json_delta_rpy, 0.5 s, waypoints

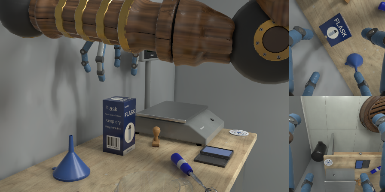R 523 -489 429, 0 0 -100, 0 100 0, 195, tips 0 -110 179, 109 0 179, 0 109 179, -109 0 179. L 753 351 315, 18 -8 -98, -49 -87 -2, 145, tips 0 84 179, 80 0 179, 0 -80 179, -80 0 179. Camera -282 546 422, 94 -29 -19, -29 -96 2

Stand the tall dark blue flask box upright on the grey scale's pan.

{"right": {"position": {"x": -0.1, "y": 0.1, "z": -0.3}}, "left": {"position": {"x": 21.2, "y": -37.2, "z": -52.6}, "rotation": {"roll": -0.5, "pitch": -5.7, "yaw": -13.4}, "grip": 0.66, "thumb": {"thumb_x": 0.0, "thumb_y": -8.1, "thumb_z": 0.1}, "index": {"index_x": -9.4, "index_y": 0.0, "index_z": -0.1}, "middle": {"middle_x": 0.0, "middle_y": 9.4, "middle_z": -0.1}, "ring": {"ring_x": 9.5, "ring_y": 0.0, "ring_z": -0.1}}}
